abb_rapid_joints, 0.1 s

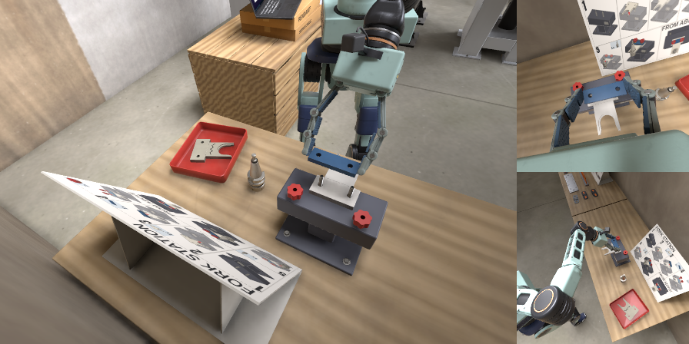R joints 57 69 81 111 64 -68 -92, 655 -100 222, 60 -27 -75, -40 -92 0, 89. Torso joints 437. Camera 1001 -170 579, -63 -13 -76, -13 99 -7
MoveAbsJ [56.9,69.3,81.3,110.8,64.0,-68.3,-92.2], vmax, fine, tool0;
g_MoveTo 89.1;
Set_torso [436.8];

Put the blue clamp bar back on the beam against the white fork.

MoveAbsJ [54.5,71.0,79.2,108.9,61.8,-67.1,-91.4], vmax, fine, tool0;
g_MoveTo 79.2;
